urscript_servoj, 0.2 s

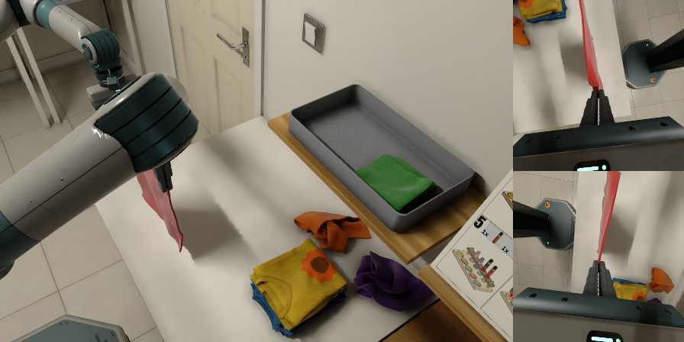R joints 126 19 -127 117 -65 56 -11, 505 -76 310, 0 0 -100, 100 0 0, 4. L joints 96 47 -94 123 97 -75 163, 505 152 283, 0 -24 -97, -100 4 -1, 5. Torso joints 781. Base. Camera 298 -794 1115, 37 58 -73, 84 -54 0
servoj([2.2041, 0.3322, -2.2224, 2.0389, -1.1387, 0.9825, -0.1935]) # right
rq_move(248) # right
servoj([1.6682, 0.8208, -1.6387, 2.1416, 1.6898, -1.3034, 2.8428]) # left
rq_move(246) # left
set_torso([0.781])
set_base([0.000, 0.000, 0.0000])

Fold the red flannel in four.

servoj([2.2040, 0.3321, -2.2232, 2.0406, -1.1402, 0.9814, -0.1911]) # right
rq_move(244) # right
servoj([1.6678, 0.8215, -1.6391, 2.1406, 1.6893, -1.3036, 2.8410]) # left
rq_move(241) # left
set_base([0.000, 0.000, 0.0002])
